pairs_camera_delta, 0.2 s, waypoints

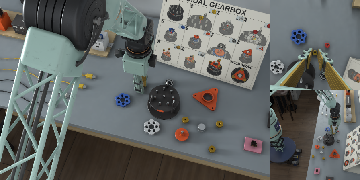R 25 -18 1384, 6 51 86, 30 -83 47, 24. Camera 1204, -6 -51 -86

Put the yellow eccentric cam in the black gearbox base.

position x=-4 y=-1 z=+1 grip=-24
